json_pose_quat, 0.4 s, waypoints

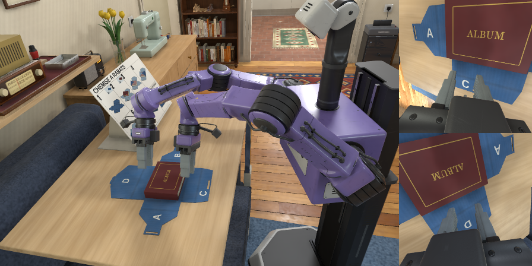R 630 -27 71, 11 44 -89, 32 83 46, 35. L 489 32 69, 14 39 -91, -34 -84 -42, 35. Base. Camera 457 772 685, -2 -84 -54, -100 7 -7
{"right": {"position": [0.630, -0.027, 0.071], "rotation": [0.017, 0.171, 0.957, 0.235], "gripper": 0.035}, "left": {"position": [0.489, 0.032, 0.069], "rotation": [0.210, -0.960, 0.184, -0.031], "gripper": 0.035}, "base": [0.000, 0.000, 0.000]}

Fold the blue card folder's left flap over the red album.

{"right": {"position": [0.593, -0.080, 0.070], "rotation": [-0.012, 0.422, 0.887, 0.186], "gripper": 0.046}, "left": {"position": [0.529, 0.084, 0.068], "rotation": [0.113, -0.893, 0.435, -0.040], "gripper": 0.046}, "base": [0.000, 0.000, 0.001]}
